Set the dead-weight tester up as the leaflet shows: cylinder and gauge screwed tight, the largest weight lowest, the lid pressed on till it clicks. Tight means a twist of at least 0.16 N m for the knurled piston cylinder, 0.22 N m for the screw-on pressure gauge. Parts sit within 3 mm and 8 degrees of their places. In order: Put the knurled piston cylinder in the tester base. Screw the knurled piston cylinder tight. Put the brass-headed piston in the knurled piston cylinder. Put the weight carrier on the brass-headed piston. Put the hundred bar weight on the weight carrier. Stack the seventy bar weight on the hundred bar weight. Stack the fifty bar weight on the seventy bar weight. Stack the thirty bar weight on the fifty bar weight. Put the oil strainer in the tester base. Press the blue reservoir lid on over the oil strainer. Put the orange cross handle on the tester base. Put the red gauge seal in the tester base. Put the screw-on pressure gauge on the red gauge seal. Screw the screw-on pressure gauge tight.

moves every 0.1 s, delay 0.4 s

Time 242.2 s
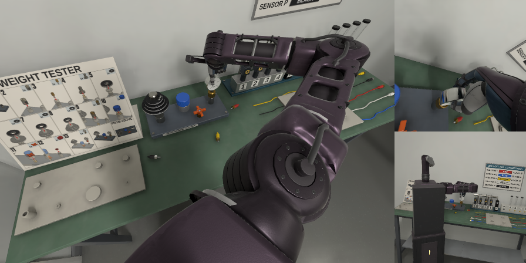C556 R517607379501600500522500598027t510518604i524552605m506565605r492536547l482535543e572555325 E450556

Rt501501500m500493500r500500502l501498503
R499499499i498498500m500492500r500500502l500499503
R499496499
R499492500r500500502
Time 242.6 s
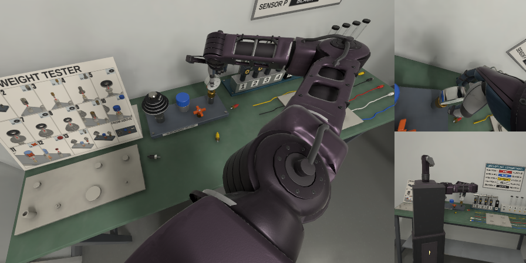C556 R517607379501600500522500597053t512509604i523570605m505577605r492534551l482534546e572555325 E450556

R499489500r500500502
R499487500l501500501
R499486499
R499486499
